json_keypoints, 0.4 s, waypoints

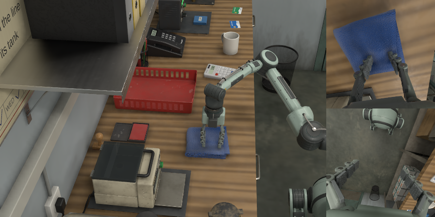R 481 28 242, 0 0 -100, 0 100 0, 116. L 66 581 32, 0 0 -100, 0 -100 0, 50. Camera -1293 550 1256, 78 13 -61, 14 -99 -3
{"right": {"points": [480.7, 28.3, 362.0, 480.7, -39.7, 242.0, 480.6, 96.3, 242.0]}, "left": {"points": [65.7, 580.9, 151.8, 66.1, 546.1, 31.8, 66.2, 616.3, 31.9]}}

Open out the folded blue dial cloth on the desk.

{"right": {"points": [480.7, 28.7, 361.8, 480.8, -39.3, 241.8, 480.7, 96.7, 241.8]}, "left": {"points": [-17.4, 491.1, 150.0, -17.3, 455.6, 30.1, -17.2, 526.0, 30.0]}}
